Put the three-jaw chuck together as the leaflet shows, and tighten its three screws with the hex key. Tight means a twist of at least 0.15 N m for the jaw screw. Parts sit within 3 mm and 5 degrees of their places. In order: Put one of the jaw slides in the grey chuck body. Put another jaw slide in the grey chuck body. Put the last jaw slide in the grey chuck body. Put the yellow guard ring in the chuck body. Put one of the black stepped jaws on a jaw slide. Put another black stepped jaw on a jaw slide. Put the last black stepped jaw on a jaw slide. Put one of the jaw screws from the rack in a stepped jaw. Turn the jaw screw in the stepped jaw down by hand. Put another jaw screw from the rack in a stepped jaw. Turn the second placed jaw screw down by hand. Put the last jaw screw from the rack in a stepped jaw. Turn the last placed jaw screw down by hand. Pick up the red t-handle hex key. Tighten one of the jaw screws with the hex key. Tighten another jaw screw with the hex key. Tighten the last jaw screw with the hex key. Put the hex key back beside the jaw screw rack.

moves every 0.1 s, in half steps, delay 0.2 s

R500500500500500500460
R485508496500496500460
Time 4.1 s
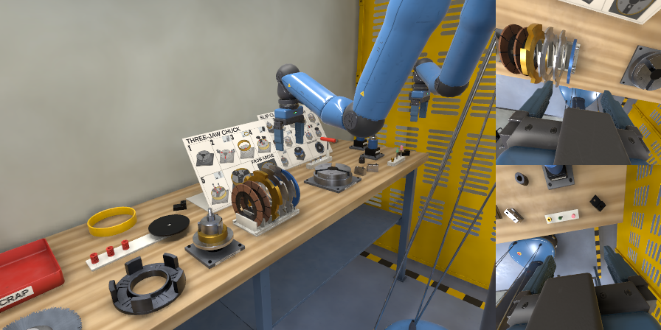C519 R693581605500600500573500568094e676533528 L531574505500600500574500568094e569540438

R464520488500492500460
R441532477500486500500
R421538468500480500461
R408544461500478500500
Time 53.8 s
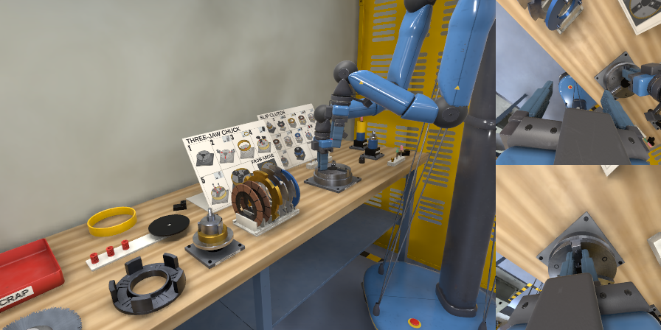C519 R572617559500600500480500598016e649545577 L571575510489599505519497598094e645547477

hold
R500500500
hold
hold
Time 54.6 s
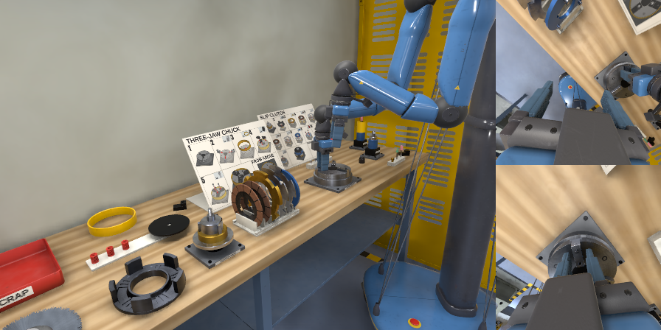C519 R572617559500600500481500598030e649545577 L571575510489599505519497598094e645547477

R512446515500494502500
R518436528501490504500
R525422535501486506500
R529410541501482508500
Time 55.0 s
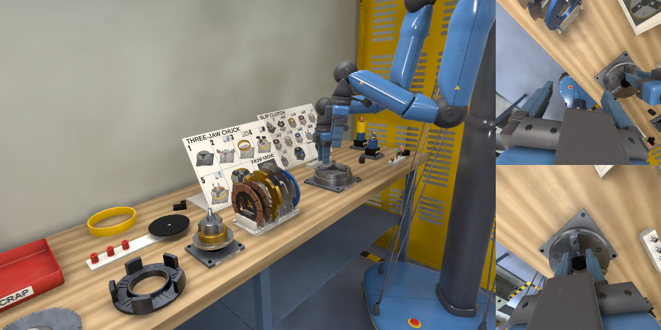C519 R574608561498600500478500597030e652546577 L571575510489599505519497598094e645547477

R530406547501482508500
R529408551503482508500
R524420545503484506500
R517436538501486504500
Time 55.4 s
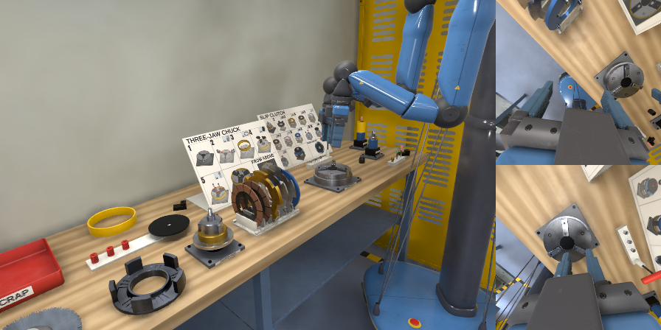C519 R581586572491600500464497593030e663547581 L571575510489599505519497598094e645547477

R514452528501490504500
R510466519501494504500
R505482509
hold
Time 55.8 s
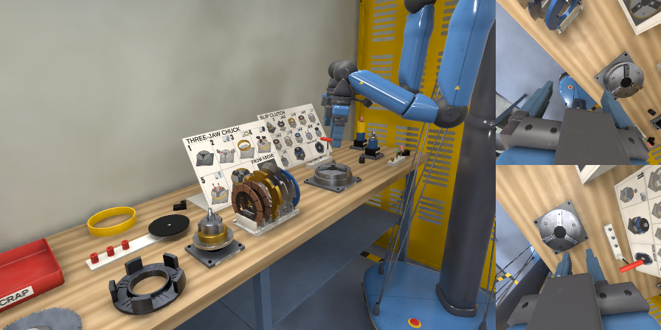C519 R584575578488599499457495590030e664547581 L571575510489599505519497598094e645547477

hold
hold
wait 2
B501503499
B502507498
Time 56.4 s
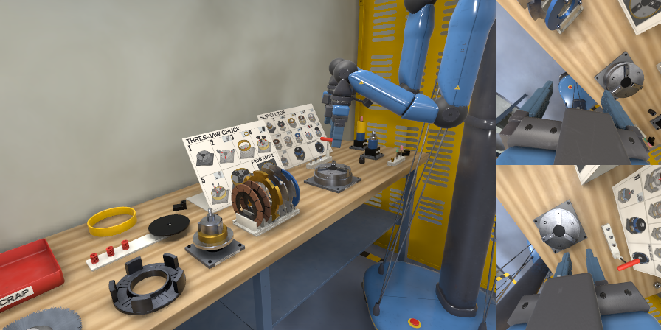C519 R584574579487599499456495590030e665547581 L571575510489599505519497598094e645547477

B504512498
B505517497
B507523495
B508528494
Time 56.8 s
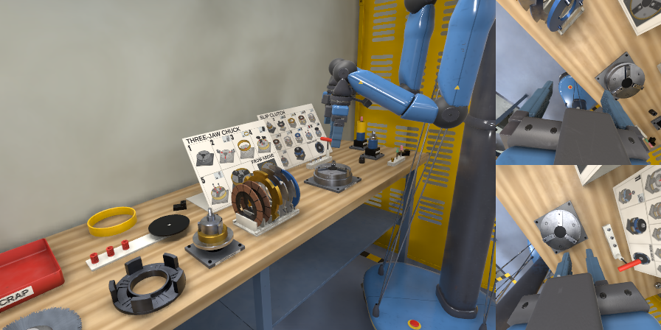C519 R583574577487599499457495590030e663547579 L570575508489599505520497598094e643547475

B510532494
B511536493
B513540491
B514544490
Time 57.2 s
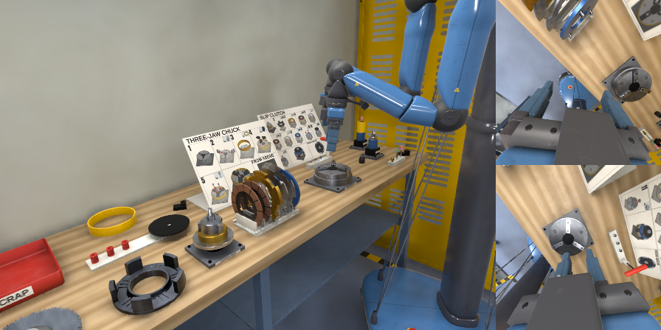C519 R578574567487599500458495591030e659547568 L563575498489599505521497598094e637547464

B515548490
B516552489
B518555488
B519558488
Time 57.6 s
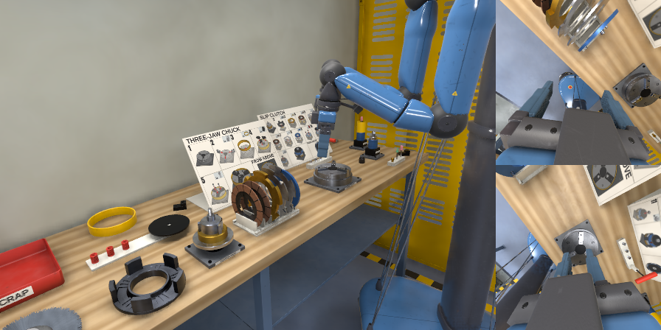C519 R570574553487599500461495592030e650547551 L553575484489599506524497597094e625547448

B519561487
B519563487
B520565486
B521566486
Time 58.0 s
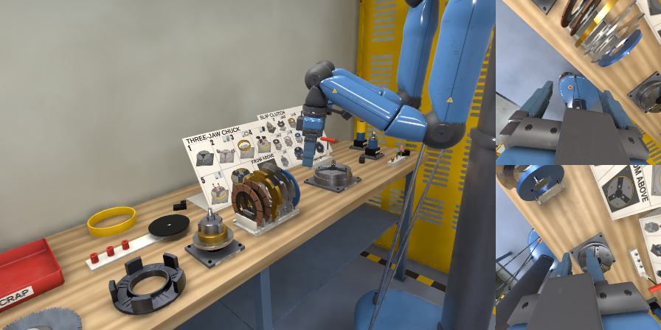C519 R556574530487599500465495594030e635547522 L536575463489599506528497596094e605547420

B522568486
B522569486
B522569485
B522569485
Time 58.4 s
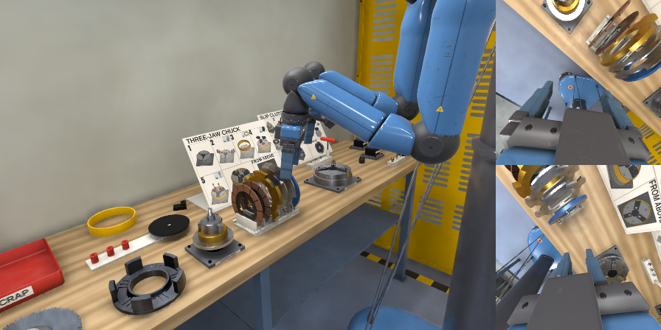C519 R543574511487599501469495595030e623547503 L521575444489599507532497595094e590547402

B522569485
B522569485
B522567486
B521566486
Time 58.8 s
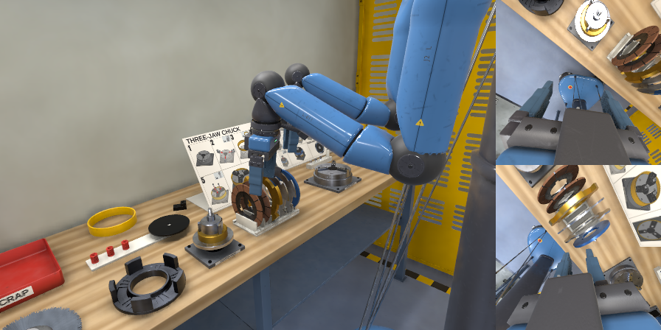C519 R527574489488599502473495596030e607547477 L501575423490599507536497593094e569547378

B520564486
B520563487
B519560488
B518557488
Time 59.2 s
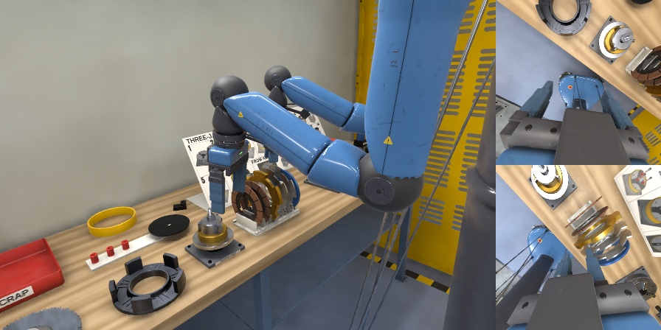C519 R508574466488599502478495597030e585547447 L480575401490599508541497591094e542547351

B517554488
B516551489
B515548490
B513544491
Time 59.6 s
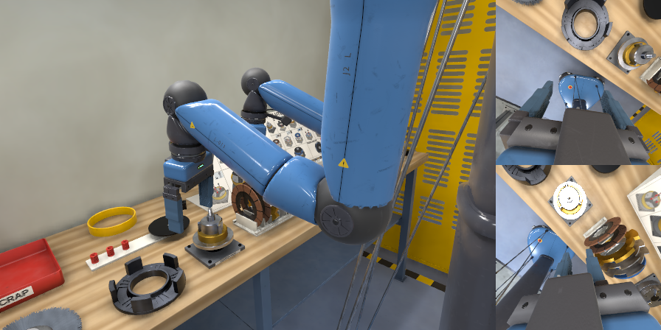C519 R495574451488599503481495598030e574547433 L464575387491599508544497590094e528547337

B512539492
B511535493
B510531493
B508526494
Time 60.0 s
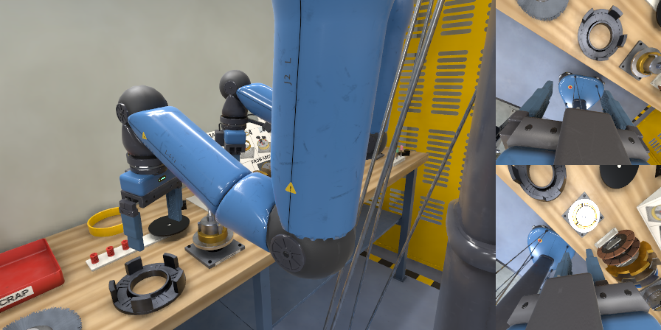C519 R482574437488599503484495599030e559547415 L449575374491599508547497588094e510547321

B506520496
B505516497
B503511498
B502506499
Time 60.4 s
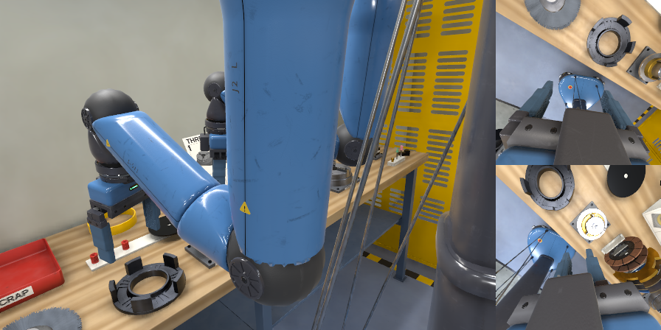C519 R476574430488599503486495599030e554547409 L442575368491599509548497588094e503547315

B501503499
B504503497
B508507494
B513511491
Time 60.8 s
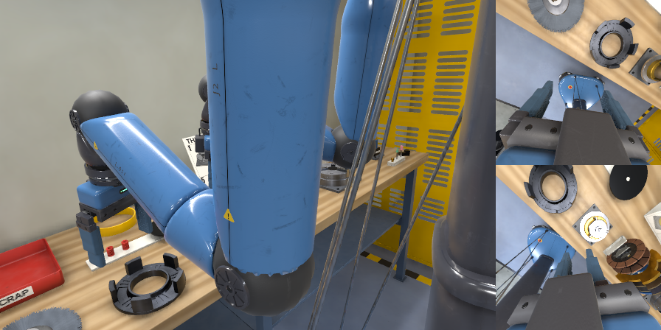C519 R474574428488599503486495599030e551547406 L440575367491599509548497588094e501547313

B518515489
B523519486
B526522483
B529524481
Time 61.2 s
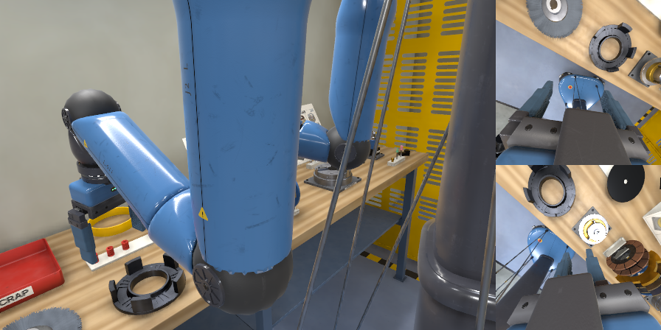C519 R470573429488599503489495599030e546547405 L434574368491599509551497586094e493547313

B532526479
B534528477
B536530476
B538532475
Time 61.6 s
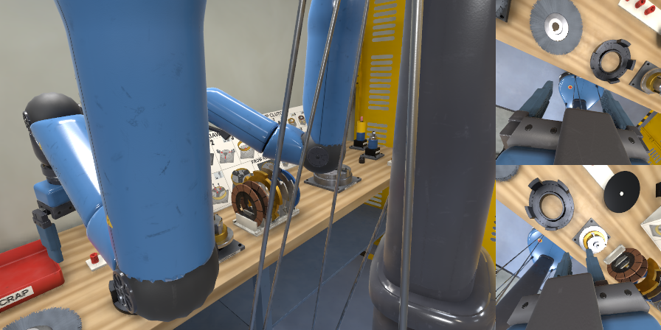C519 R456574431488599504495495600030e529547401 L417575372492599509556497583094e469547314

B540532474
B540532474
B539532474
B537531475
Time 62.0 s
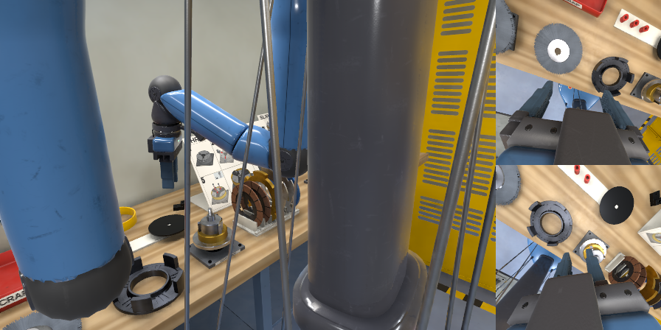C519 R443574433488599505502495600030e516547399 L399575378492599510562497579094e451547315

B536530476
B535529477
B532527479
B529524481
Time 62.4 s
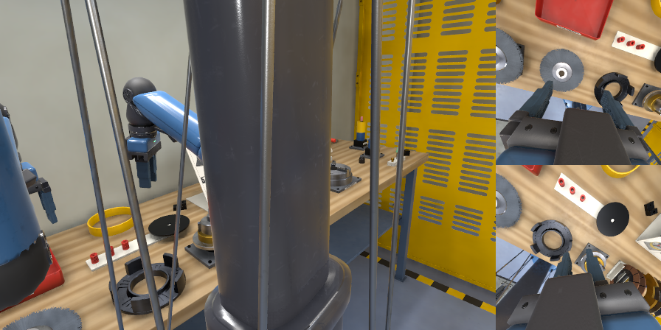C519 R428574438489599506510495599030e498547398 L380575386493599510568497574094e427547319

B525521483
B522518486
B517514489
B513511491
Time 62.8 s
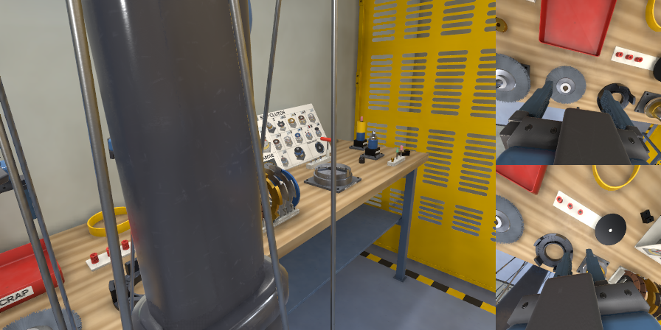C519 R415574442490599507516495599030e482547397 L364575393494599511572497569094e405547324

B508507494
B504503497
hold
hold
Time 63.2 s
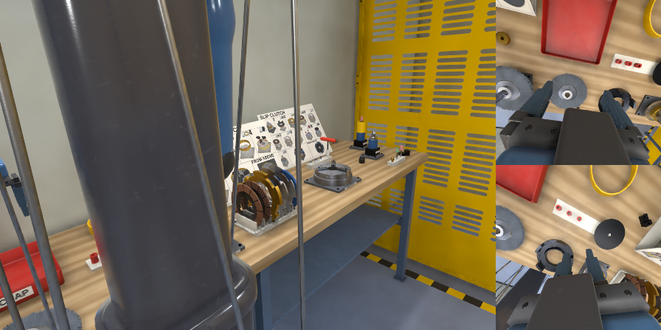C519 R412574444490599507519495598030e478547398 L359575396494599511574497567094e400547326

hold
hold
hold
R485488524502502504500 L498500500500500500460
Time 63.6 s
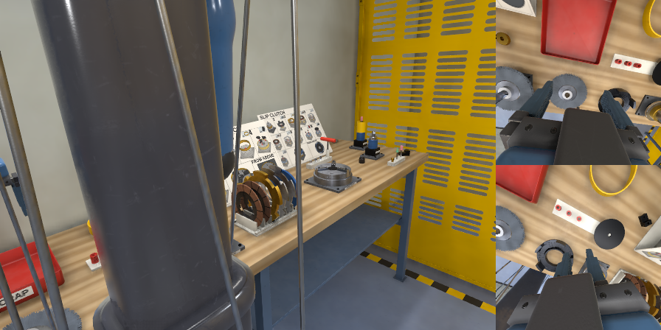C519 R412574444489599507519495598030e478547398 L360575396494599511574497567094e400547326

R472474550505506505500 L501498504500500500460
R463464573507508507500 L502486530502496502460
R457458592507508507500 L502472560504492501500
R455454603505510507500 L501464587508488501460
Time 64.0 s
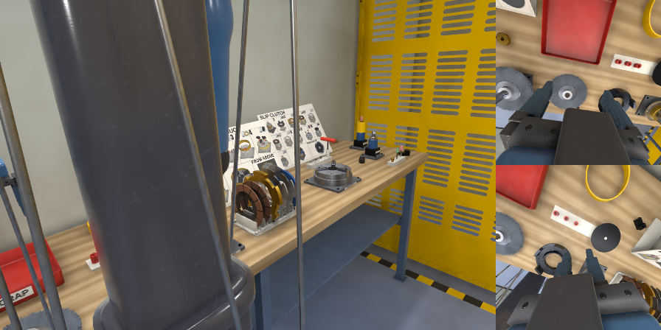C519 R409571449487599509521494598030e474547401 L360575397494599511574497567094e400547326

R453454605505510505500 L501460603510486503462
R449454601504510503500 L504458610510484501500
R448450597502510502500 L504456610508484499500
R452450595500510498500 L504450610506486497500
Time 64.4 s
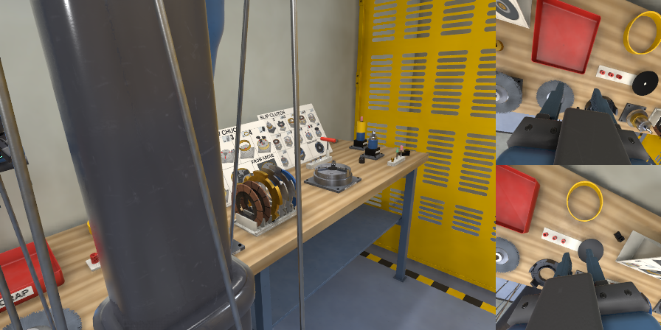C519 R399561471483598514528491596030e460543415 L360567414491598516568494573054e394546340

R453454593498510496500 L502446613503486496500
R455456592493510493500 L500446613499486494500
R457456588486510488500 L500450611495486493500
R465462573484508486500 L501454601489486491500
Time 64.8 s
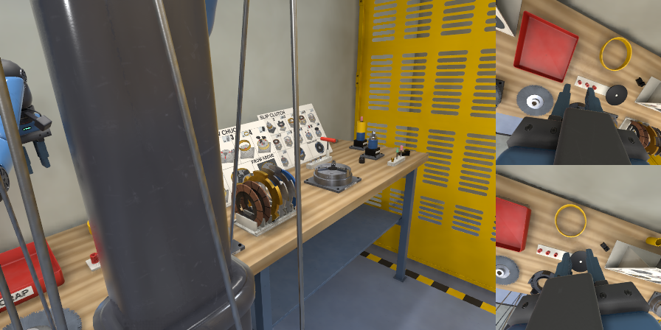C519 R388551492486598514535491593030e445531433 L361557439491598518559491580030e388537362

R475468560482506484500 L504456592485486490500
R483482542486504488500 L505460584485488490500
R489500526495504495500 L504466574485490494500
R494512515 L502478562489490495500
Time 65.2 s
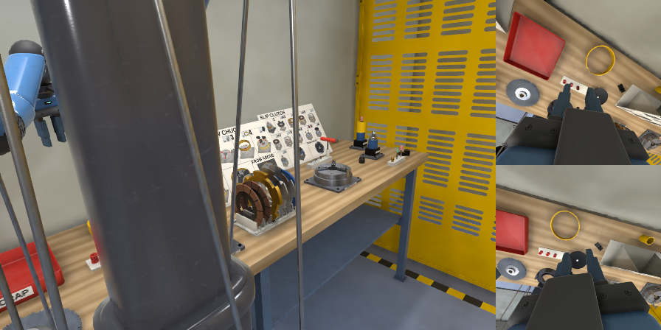C519 R380543509497600502540499591030e432509451 L361547462496600509549494587030e384519386

L501498542496492497500
R500500500500500500500 L499512524
hold
hold
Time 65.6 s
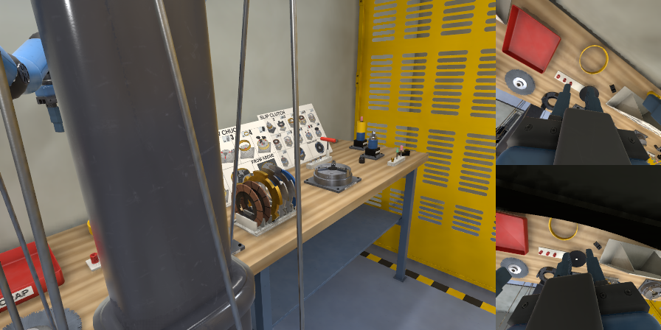C519 R378544514500600500542500591030e430502455 L362542476500600500542500591030e382499400

L498502498
hold
hold
hold
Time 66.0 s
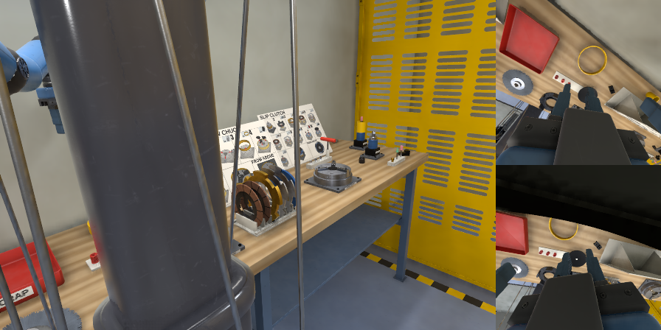C519 R378544514500600500542500591030e429502455 L361543478500600500542500591030e381497401

hold
R500500498
R500506498e500508500 L500506500e500504500
R500514498e500516500 L500514500e500514500
R500522500e500524500 L502522498e500522500
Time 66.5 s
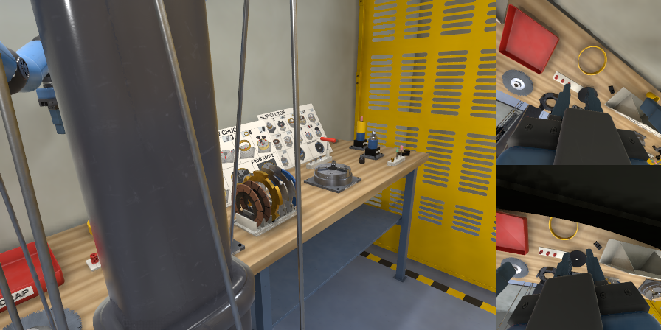C519 R378544514500600500542500591030e429502455 L361544478500600500542500591030e381497401

R500528500e500530500 L502528500e500530500
R500536500e500538500 L500536500e500536500
R500544500e500542500 L500544500e500540500
R500550500e502544500 L500550500e500542500
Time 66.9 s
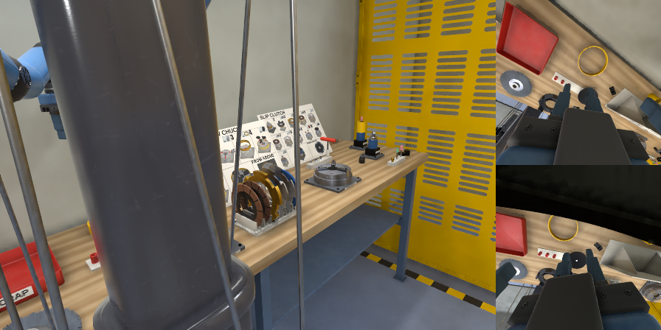C519 R378549513500600500542500591030e429507455 L361549478500600500542500591030e381502401

R500546500e502544500 L500546500e500542500
R500542500e500544500 L500542498e500542500
R502540500e500542500 L500540498e500542500
R502538500e500540500 L500540500e500540500
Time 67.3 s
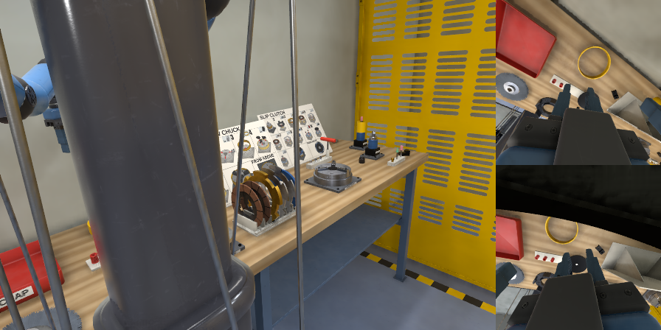C519 R378559513500600500542500591030e430516454 L361559478500600500542500591030e381511401

R500540500e500542500 L500540500e500538500
R500542498e500542500 L502540500e500540500
R500538498e500540500 L500538500e500538500
R500536500e500540500 L500536500e500538500
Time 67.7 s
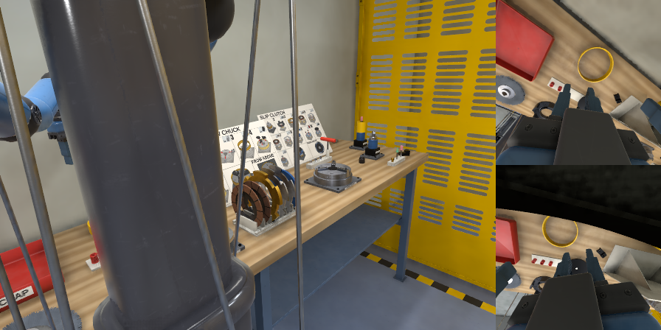C519 R378568514500600500542500591030e430525454 L361569478500600500542500591030e381521401

R500538500e500540500 L500538500e500540500
R500540500e500542500 L502538498e500540500
R500540500e500542500 L502540498e500540500
R500538500e500542500 L500540500e500540500
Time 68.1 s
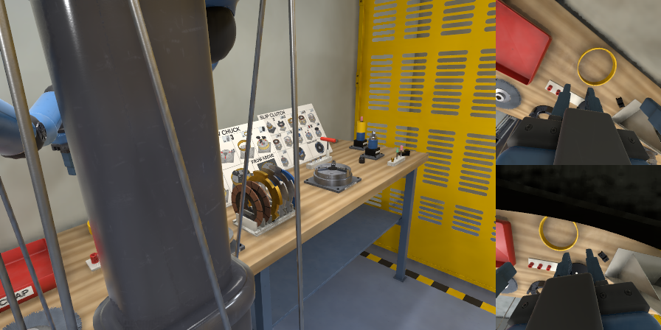C519 R378577513500600500542500591030e430534454 L361577478500600500542500591030e381530401

R502540498e500544500 L500542500e500540500
R500538500e500542500 L500538500e500538500
R500540500e500540500 L500540498e500540500
R500538500e500540500 L500538500e500538500
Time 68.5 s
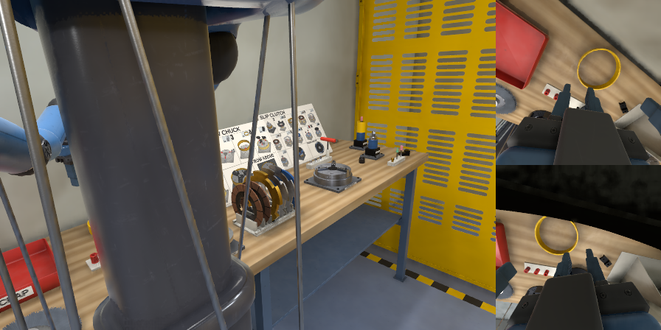C519 R378586513500600500542500591030e430543454 L361587478500600500542500591030e381539401

R502538498e500542500 L500538500e500538500
R500538500e500540500 L500538500e500540500
R500542500e500542500 L502542498e500542500
R500540500e500542500 L500540498e500540500
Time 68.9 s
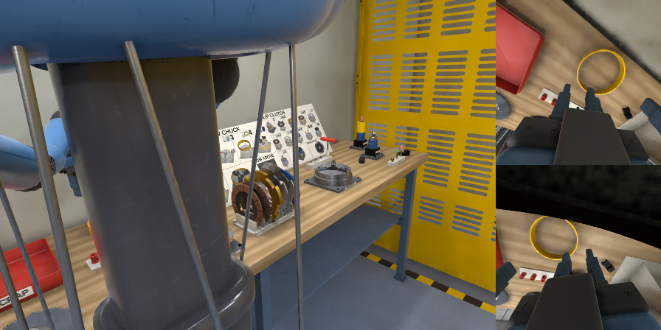C519 R378595513500600500542500591030e430552454 L361595478500600500542500591030e381548401

R500538498e500542500 L500538500e500538500
R500536500e500540500 L500536500e500538500
R500540500e500540500 L502540500e500540500
R500540500e500542500 L502540500e500540500
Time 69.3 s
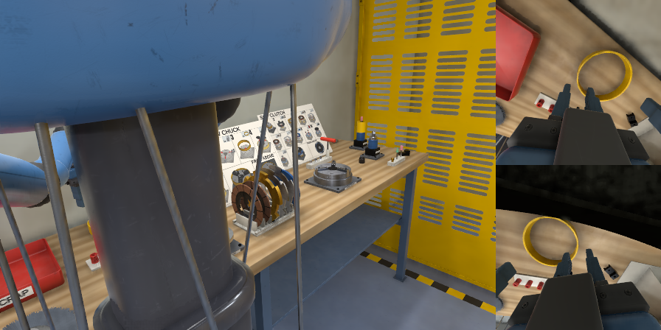C519 R378604513500600500542500591030e430561454 L361605478500600500542500591030e381557401

R502538500e500542500 L500538500e500540500
R502532500e500540500 L500532500e500538500
R500524500e500534500 L500524498e500534502
R500514498e498522500 L500516498e500522500
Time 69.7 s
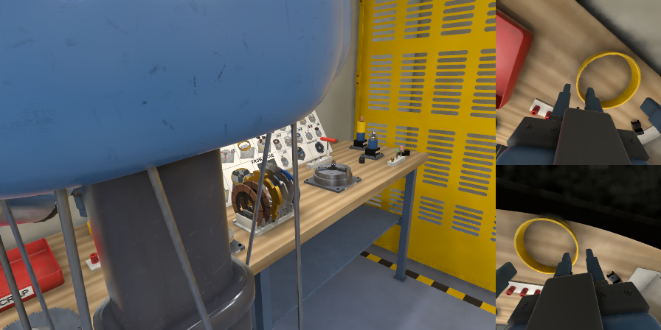C519 R378613514500600500542500591030e430570454 L361613478500600500542500591030e381566401

R500506498e500510500 Le500508500
hold
hold
hold
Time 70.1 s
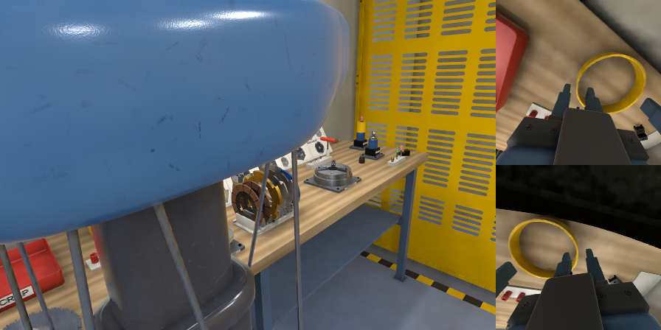C519 R378617514500600500542500591030e429575455 L361617478500600500542500591030e381571401

R500504498 L502504500
R499518494 L502518498
R499532490 L501530496
R499534494 L499534496
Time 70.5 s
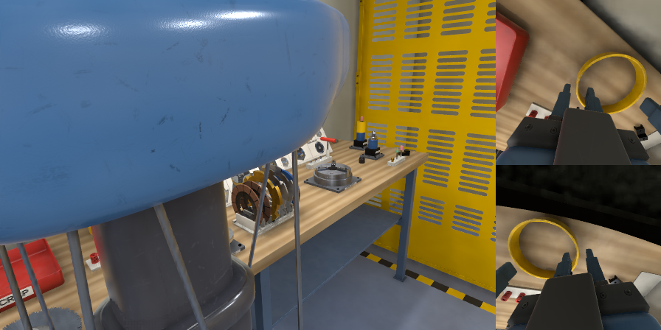C519 R378618513500600500542500591030e429575455 L361618478500600500542500591030e381571401

R500530498 L500530498
R500526500 L500528498
R500524498 L502526498
R500514498 L502514498
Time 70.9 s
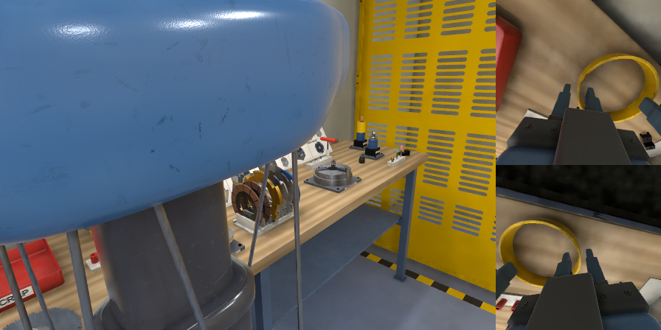C519 R378625512500600500542500591030e430578453 L361625477500600500542500591030e382573400

hold
R500500500
L500500500
hold
hold
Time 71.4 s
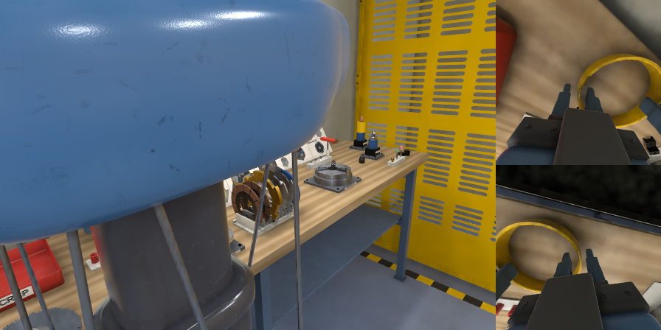C519 R378628512500600500542500591030e430579453 L362628477500600500542500591030e382574399

L500498500
hold
hold
hold
R502500500500500500470 L500500500500500500470
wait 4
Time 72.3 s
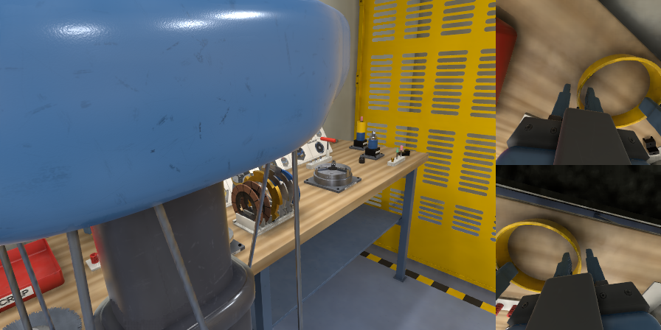C519 R378628512500600500542500591030e430579453 L361628477500600500542500591030e382574400

hold
hold
hold
hold
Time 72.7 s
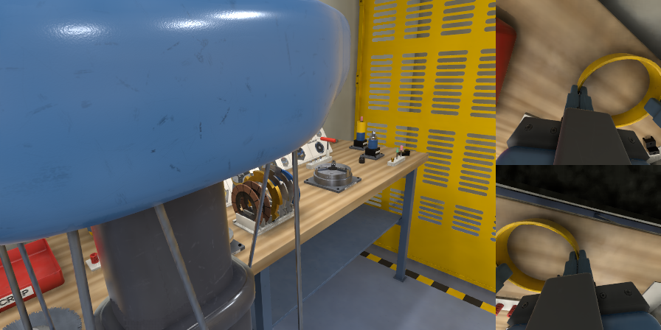C519 R378628512500600500542500591006e430579453 L362628477500600500542500591006e382574400

hold
R500496498 L500498498
R500492498e500494500 L500492498e500490502
R500482500e500484500 L500482500e498478502
R502470500e500474500 L500472500500500500500e498470502
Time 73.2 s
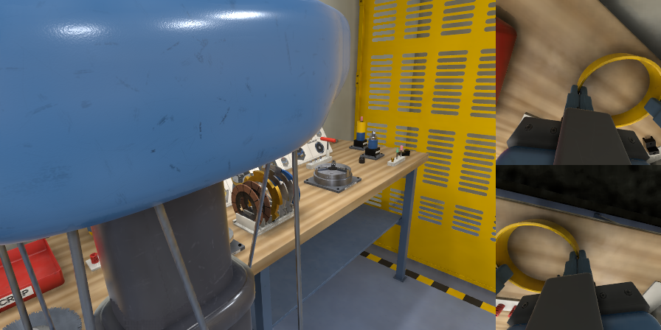C519 R378628512500600500543500590006e430578453 L362628477500600500542500591006e382574399

R502462498e500468500 L500464498e498464502
R502456498e500462500 L500456498e500458502
R502450498e500460500 L500450498e500456502
R502444498e500458500 L500444500e500454502
